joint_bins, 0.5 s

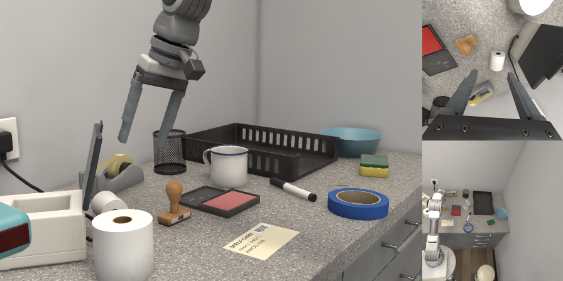R joints 4 42 4 87 11 33 11, 648 13 159, 31 13 -94, 33 92 24, 60. Torso joints 429. Camera 58 560 333, 61 -76 -22, -78 -63 0

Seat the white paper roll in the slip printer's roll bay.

120 159 125 106 128 118 134 191 128
